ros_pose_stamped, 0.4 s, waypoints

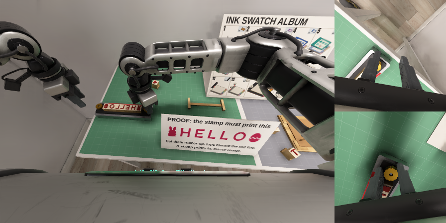R 349 79 46, 0 0 -100, -84 -55 0, 26. L 363 327 80, 0 0 -100, 90 44 0, 36. Base. Head 0 59. Camera 108 0 419, 52 0 -86, 0 -100 0
right_pose: {position: {x: 0.3491, y: 0.0789, z: 0.0460}, orientation: {x: -0.880, y: 0.475, z: -0.001, w: 0.001}}
right_gripper: {position: 0.0258}
left_pose: {position: {x: 0.3630, y: 0.3274, z: 0.0804}, orientation: {x: 0.527, y: 0.850, z: -0.003, w: 0.000}}
left_gripper: {position: 0.0361}
base: {forward: 0.0000, left: 0.0000, turn_left: 0.000}
head: {pan: 0.001, tilt: 1.029}

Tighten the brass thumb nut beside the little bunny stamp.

right_pose: {position: {x: 0.3487, y: 0.0787, z: 0.0460}, orientation: {x: -0.856, y: 0.517, z: -0.001, w: 0.000}}
right_gripper: {position: 0.0203}
left_pose: {position: {x: 0.3630, y: 0.3275, z: 0.0803}, orientation: {x: 0.527, y: 0.850, z: -0.003, w: 0.000}}
base: {forward: -0.0002, left: 0.0000, turn_left: 0.000}
